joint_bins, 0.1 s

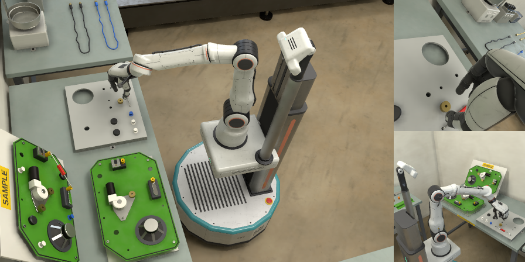R joints 17 -2 112 -46 53 44, 556 -222 86, 0 2 -100, 54 -84 -2, 23, tips 22 36 177, 22 97 178, 9 62 105, -14 57 94, -30 55 85. Torso joints 331. Base. Camera 690 1105 1601, -23 -55 -80, -96 26 9

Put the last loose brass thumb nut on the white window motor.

128 130 131 126 124 133 43 128 128 128 128 128 128 128 128 128 128 128 128 128 128 128 128 128 128 128
